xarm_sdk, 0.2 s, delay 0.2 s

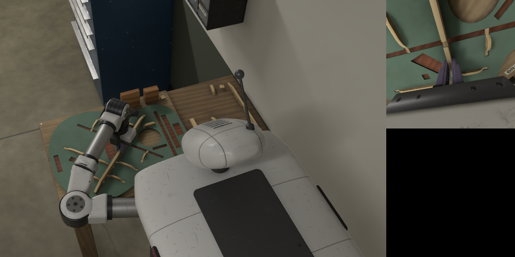R 617 132 30, 0 0 -100, -72 -70 0, 8. Base. Camera -342 364 1404, 54 -30 -78, -40 -91 7
arm.set_servo_cartesian([617.5, 131.6, 29.8, -180.0, 0.1, -45.9])
arm.set_gripper_position(59)
base.move(0.0, 0.0, 0.0)

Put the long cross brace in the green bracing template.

arm.set_servo_cartesian([617.5, 131.7, 26.4, -180.0, 0.1, -45.9])
arm.set_gripper_position(0)
